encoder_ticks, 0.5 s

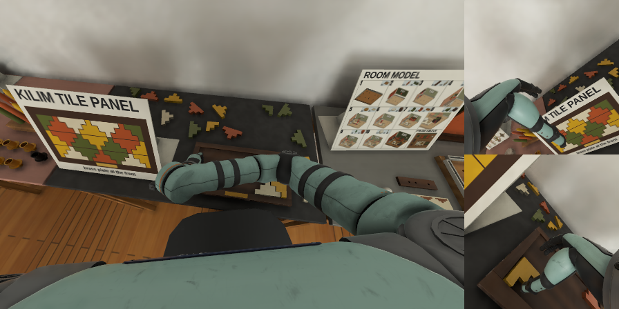R joints 54 1 -73 104 80 -161 169, 328 97 62, 0 0 -100, 98 -18 0, 67, tips 12 -1 105, 18 79 105, 3 79 106. L joints 7 114 35 108 135 -97 62, 400 368 459, 0 0 -100, -100 0 0, 81, tips 13 10 103, 18 -89 104, 3 -90 105. Torso joints 261. Base. Head -5 56. Camera 115 -2 569, 47 -5 -88, -8 -100 1
2662,2054,1222,3237,2959,220,3973,67,12,-1,105,18,79,105,3,79,106,2123,3345,2447,3282,3585,947,2757,81,13,10,103,18,-89,104,3,-90,105,261,0,0,2048,1994,2684

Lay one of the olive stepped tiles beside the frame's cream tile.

2712,2369,1235,3384,2737,704,3484,65,13,0,105,18,79,105,3,79,106,2124,3342,2447,3283,3585,944,2758,81,13,10,103,18,-89,104,3,-90,105,261,0,0,2048,1994,2684
